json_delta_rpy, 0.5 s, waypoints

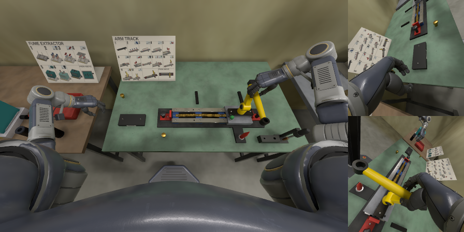R 481 -408 249, 1 0 -100, 1 100 0, 23, tips 15 29 124, 23 66 125, 6 66 125, -10 38 58, -22 42 51. L 444 428 134, -1 1 -100, -50 86 1, 32, tips 15 -23 125, 23 -70 125, 6 -70 126, -10 -40 66, -21 -39 59. Base. Head 0 62. Camera 99 -1 745, 47 0 -88, 0 -100 0

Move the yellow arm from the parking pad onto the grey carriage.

{"right": {"position": {"x": -0.2, "y": 0.3, "z": -4.5}, "rotation": {"roll": 0.1, "pitch": -0.4, "yaw": 0.0}, "grip": 0.08, "thumb": {"thumb_x": 1.2, "thumb_y": 16.0, "thumb_z": -5.0}, "index": {"index_x": -1.2, "index_y": -8.5, "index_z": -2.1}, "middle": {"middle_x": -0.2, "middle_y": -8.4, "middle_z": -3.2}, "ring": {"ring_x": -0.1, "ring_y": -0.1, "ring_z": 0.0}, "little": {"little_x": 0.3, "little_y": 0.0, "little_z": -0.1}}, "left": {"position": {"x": -0.4, "y": 0.4, "z": -0.1}, "rotation": {"roll": -0.1, "pitch": 0.0, "yaw": 0.0}, "thumb": {"thumb_x": 0.0, "thumb_y": 0.1, "thumb_z": -0.1}, "index": {"index_x": 0.0, "index_y": 0.1, "index_z": 0.0}, "middle": {"middle_x": 0.0, "middle_y": 0.1, "middle_z": 0.0}, "ring": {"ring_x": -0.1, "ring_y": -0.1, "ring_z": 0.0}, "little": {"little_x": 0.3, "little_y": 0.1, "little_z": 0.0}}, "base": {"forward": -0.1, "left": 0.0, "turn_left": 0.0}, "head": {"pan": 0.0, "tilt": -0.1}}
